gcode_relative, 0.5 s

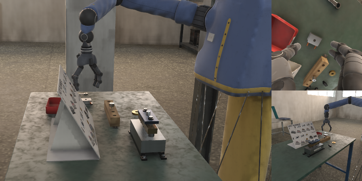R 728 -314 108, -4 -2 -100, -96 -29 5, 95, tips 0 -64 177, 15 54 178, -15 53 178. Base. Camera 1184 1356 604, -39 -88 -29, -92 39 5

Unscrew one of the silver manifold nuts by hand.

G91 G1 X-25.5 Y111.2 Z21.6 A0.1 B-0.8 C-38.2 S56.4
M100 (thumb) 0.0 14.5 0.1
M100 (index) 0.0 -17.9 0.0
M100 (middle) 0.0 -18.3 0.0
